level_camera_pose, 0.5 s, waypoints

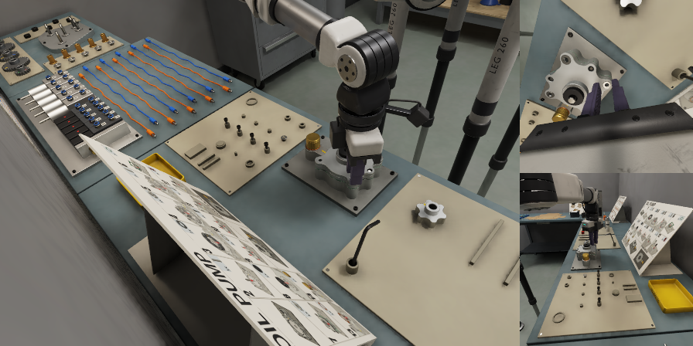R 117 460 434, 0 100 0, 2 0 -100, 21. Base. Camera 527, -9 71 70, 99 13 0
R529615359500600500502500400021 B500500500

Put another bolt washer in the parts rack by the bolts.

R529616359500600500502500400018 B499500500
